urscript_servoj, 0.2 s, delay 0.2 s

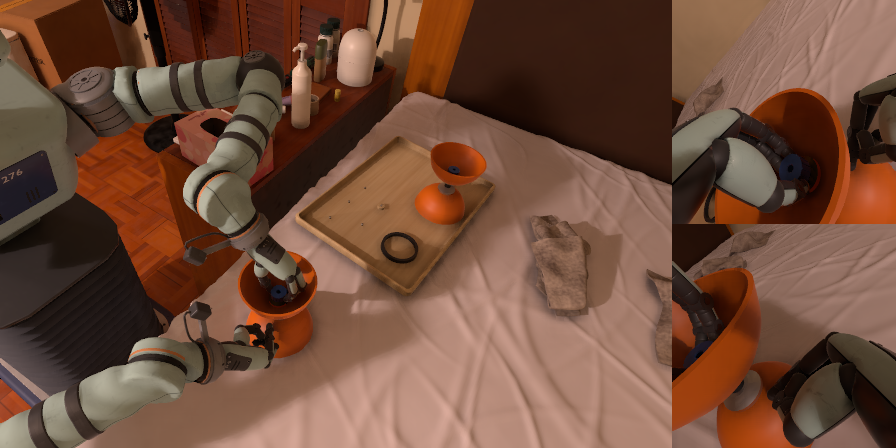R joints 82 32 -55 85 -125 47 -106, 614 119 52, -27 85 -45, 94 13 -32, 0, tips 18 37 67, 14 41 105, 5 37 62. L joints 112 67 -82 112 92 -95 116, 609 160 112, 0 0 -100, -98 -21 0, 18, tips 13 -24 104, 17 -56 105, 3 -53 104. Torso joints 82. Base. Camera 837 -127 687, -29 61 -74, 85 52 9
servoj([1.4363, 0.5517, -0.9650, 1.4789, -2.1787, 0.8235, -1.8439]) # right
rq_move(255) # right
set_thumb([0.018, 0.037, 0.067]) # right
set_index([0.014, 0.041, 0.105]) # right
set_middle([0.005, 0.037, 0.062]) # right
servoj([1.9626, 1.1659, -1.4339, 1.9594, 1.5982, -1.6590, 2.0209]) # left
rq_move(198) # left
set_thumb([0.013, -0.024, 0.104]) # left
set_index([0.017, -0.056, 0.105]) # left
set_middle([0.003, -0.053, 0.104]) # left
set_torso([0.082])
set_base([0.000, 0.000, 0.0000])

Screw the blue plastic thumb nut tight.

servoj([1.4342, 0.5412, -0.9741, 1.4679, -2.1836, 0.8233, -1.8452]) # right
set_thumb([0.018, 0.037, 0.068]) # right
set_index([0.010, 0.058, 0.108]) # right
servoj([1.9414, 1.1848, -1.4088, 1.9619, 1.5778, -1.6073, 1.9206]) # left
rq_move(246) # left
set_thumb([0.016, -0.049, 0.094]) # left
set_index([0.017, -0.039, 0.099]) # left
set_middle([0.003, -0.048, 0.102]) # left
